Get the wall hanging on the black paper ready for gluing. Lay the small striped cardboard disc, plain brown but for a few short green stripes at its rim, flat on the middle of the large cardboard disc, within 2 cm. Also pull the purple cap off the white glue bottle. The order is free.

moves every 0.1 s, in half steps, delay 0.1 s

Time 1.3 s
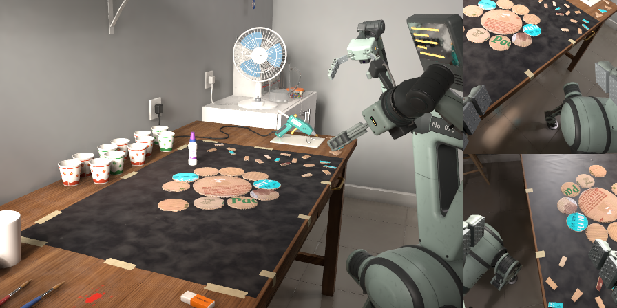C516 R591542618456560433423513563116e651580679 L563552483480549585583462541116e642572414

hold
R491506496500502500500
R475514487501504498500
R456526475504506498500
R436538466505508496500
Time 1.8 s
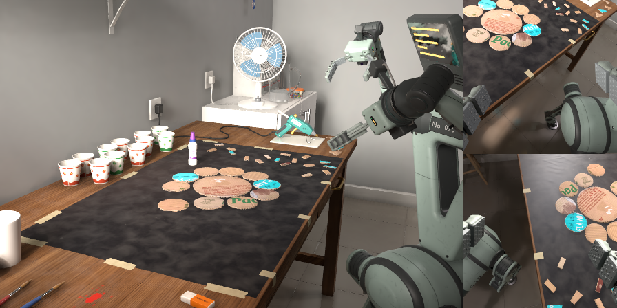C516 R587544616455561435425513564116e651580679 L563552483480549585583462541116e642572414

R425544460505510496500
R422548458505512496500
R420548457507514497500
R420548457507514497485e453464510
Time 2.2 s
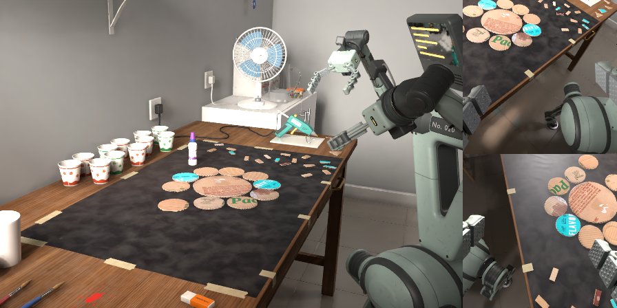C516 R571554607453566441430513571116e647575681 L563552483480549585583462541116e642572414

R420546457505512496500
R417546457504512498500
R417548457506512499500
R420548457507512497500
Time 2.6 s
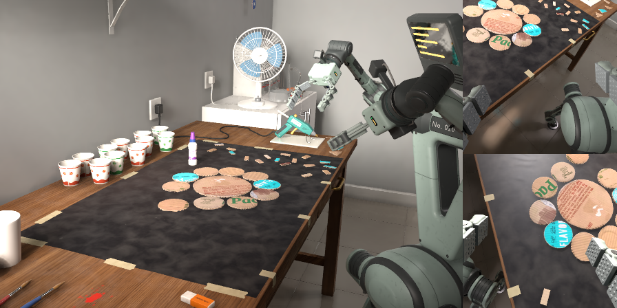C516 R553564598450570449437512577106e635566683 L563552483480549585583462541116e642572414

R420548457505514496500
R419546456504514498500
R417546457506512499500
R417546457507512497500
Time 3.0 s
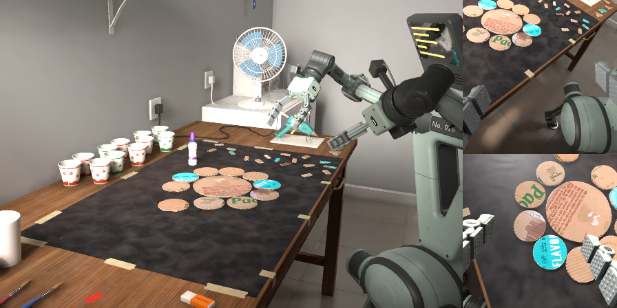C516 R535575588448574457445510583101e615559682 L563552483480549585583462541116e642572414

R419548456507514497500
R419548456507514497500
R417546457505512496500
R417546457504512498500
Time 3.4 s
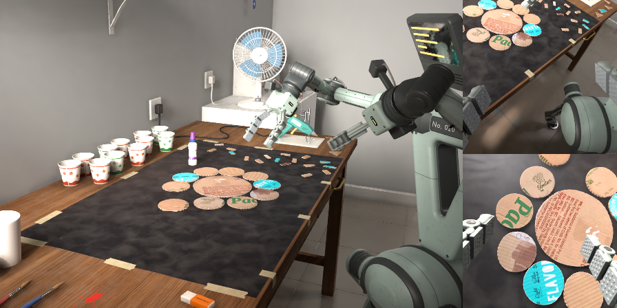C516 R517585579447578465453507588101e590562673 L563552483480549585583462541116e642572414

R417548457506512499500e418522443
R420548457507514497500e425518440
R419546456507514497500
R417548457507512497500
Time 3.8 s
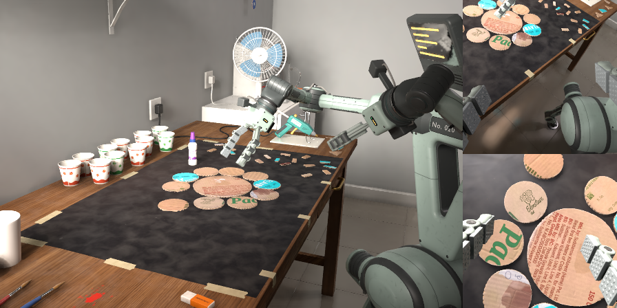C516 R499596569447580474461505592101e572567661 L563552483480549585583462541116e642572414

R417548457505512496500
R417546457505512496500
R420546457506512499500
R423544459504510501500
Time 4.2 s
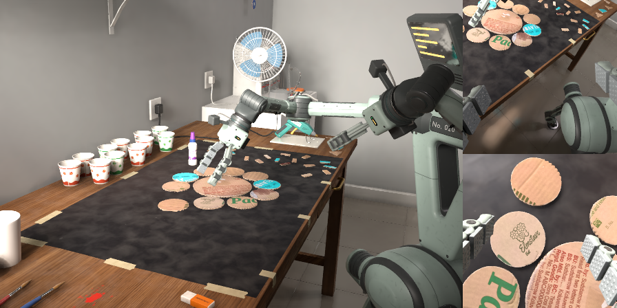C516 R481606560448583482469502595101e558572644 L563552483480549585583462541116e642572414

R427540462503506500500
R430534464
R444526469
R459518478
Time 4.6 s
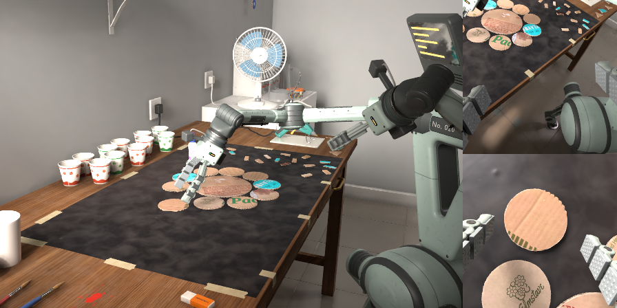C516 R466615551449585485473500596101e550575628 L563552482480549585583462541116e642572414

R475510487
hold
R497500500
hold
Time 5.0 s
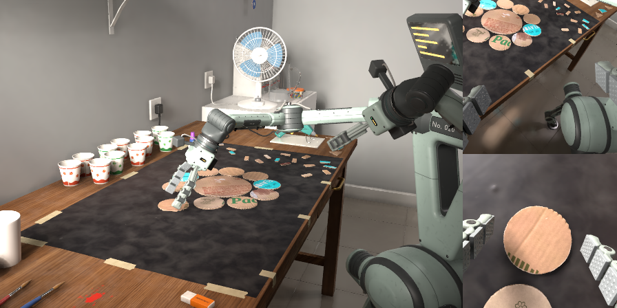C516 R462616549448584485473500596101e548576622 L563552482480549585583462541116e642572414

hold
R502502501500502500500
R502508501
R502512501
R500512503499500502500
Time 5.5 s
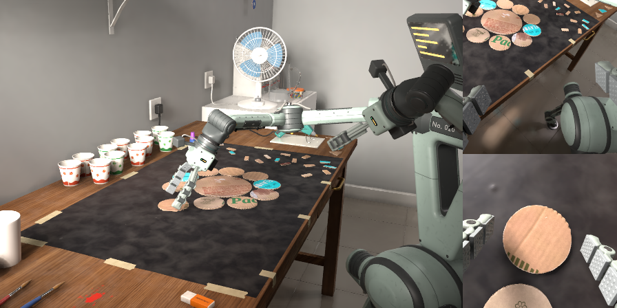C516 R462617549448584486474500596101e548577623 L563552483480549585583462541116e642572414

R502510501
R502510501
R500510500
R500512500
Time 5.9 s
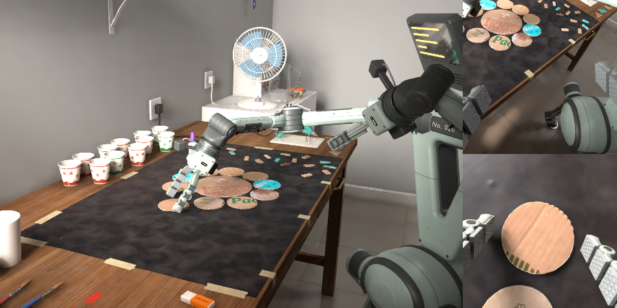C516 R462620549447583485474500596101e548578623 L563552483480549585583462541116e642572414

R500514500
R500500500
R500500500
R500502500500500500497
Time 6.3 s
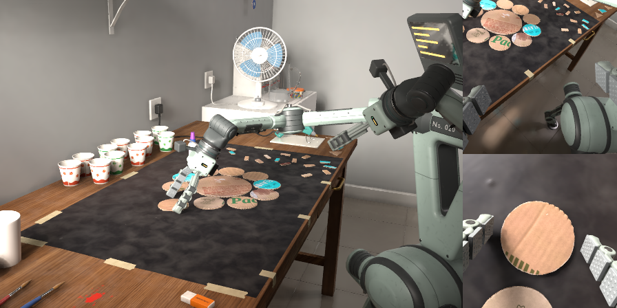C516 R462620549447583485474500596101e548578623 L563552483480549585583462541116e642572414

hold
R500502500500500500490
R500502500500500500490
R500502500501500498490
